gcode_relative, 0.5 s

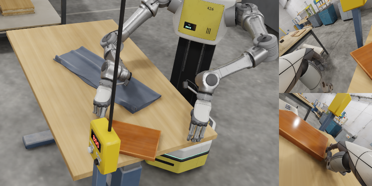R 809 -279 -1, 21 1 -98, 97 8 21, 0, tips 27 85 102, 31 117 131, 6 44 70, -11 41 63. L 849 129 109, 1 -8 -100, -97 -22 1, 45, tips 14 -20 134, 25 -81 135, 6 -81 136, -11 -82 131. Camera 2057 150 1143, -79 -17 -59, -30 95 13

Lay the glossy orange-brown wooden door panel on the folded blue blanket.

T1 G91 G1 X-4.5 Y3.1 Z60.0 A-0.5 B-0.4 C0.7 S0.0
T1 M100 (index) -0.3 0.5 -0.1
T2 G91 G1 X0.0 Y0.0 Z0.0 A0.0 B0.0 C0.0 S45.3
